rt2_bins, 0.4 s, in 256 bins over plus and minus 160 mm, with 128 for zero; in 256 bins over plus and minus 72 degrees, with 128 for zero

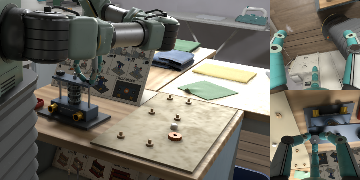R 492 -198 1016, 0 0 -100, 85 53 0, 23, tips 0 -20 146, 17 10 146, -16 9 145. L 360 275 1176, 0 0 -100, 0 -100 0, 142, tips 0 82 147, 71 -41 147, -71 -41 147. Base. Camera -762 -519 1429, 94 12 -33, 15 -99 7

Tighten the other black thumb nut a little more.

0 128 128 128 128 128 128 201 128 107 137 151 143 141 108 142 140 128 128 128 128 128 128 0 128 128 128 128 128 128 128 128 128 128 128 128
